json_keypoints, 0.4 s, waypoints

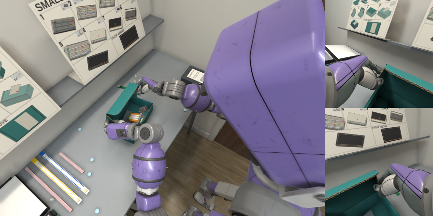R 609 -153 991, 54 50 -68, 77 -62 15, 3, tips 25 52 120, 17 74 129, 4 65 129, -11 48 120. L 588 27 989, 66 -36 -67, -57 -81 -13, 2, tips 20 -48 121, 26 -69 128, 5 -61 129, -12 -49 120. Base. Camera 228 208 1620, 30 -47 -83, -84 -54 0
{"right": {"points": [544.5, -212.8, 1072.3, 600.2, -145.5, 989.3, 617.6, -159.6, 992.6], "thumb": [25.3, 51.8, 120.4], "index": [17.1, 74.0, 129.2], "middle": [4.0, 64.8, 128.7], "ring": [-11.5, 48.0, 120.0]}, "left": {"points": [509.7, 69.2, 1068.8, 582.1, 17.7, 987.5, 594.8, 35.4, 990.5], "thumb": [20.5, -48.2, 121.4], "index": [25.7, -69.5, 128.4], "middle": [4.9, -60.9, 129.5], "ring": [-12.2, -49.1, 119.5]}, "base": [0.0, 0.0, 0.000]}

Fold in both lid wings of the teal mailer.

{"right": {"points": [523.4, -219.2, 1026.4, 579.6, -143.0, 952.0, 595.9, -153.8, 956.0], "thumb": [19.5, 70.1, 110.2], "index": [19.3, 33.0, 116.8], "middle": [5.0, 46.5, 121.5], "ring": [-11.5, 47.9, 119.9]}, "left": {"points": [485.5, 65.4, 1025.5, 560.3, 6.8, 951.5, 573.2, 21.6, 955.5], "thumb": [18.5, -69.0, 109.9], "index": [19.8, -37.3, 117.5], "middle": [4.9, -41.4, 119.6], "ring": [-11.6, -49.4, 120.3]}}
